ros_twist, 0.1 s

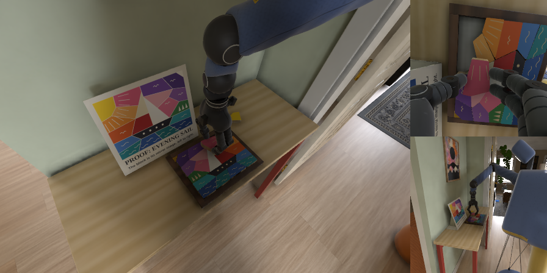R 622 -81 74, 1 -3 -100, -91 -42 1, 37, tips 0 -31 177, 15 26 178, -15 30 178. Base. Camera 249 84 629, 57 -21 -80, -26 -96 7

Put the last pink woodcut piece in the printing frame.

twist: {linear: {x: 0.110, y: -0.046, z: -0.027}, angular: {x: 0.02, y: -0.01, z: 0.45}}
gripper: {position: 0.022}
thumb: {thumb_x: 0.000, thumb_y: 0.000, thumb_z: 0.000}
index: {index_x: 0.000, index_y: 0.000, index_z: 0.000}
middle: {middle_x: 0.000, middle_y: 0.000, middle_z: 0.000}
cmd_vel: {linear: {x: 0.000, y: 0.000}, angular: {z: 0.00}}
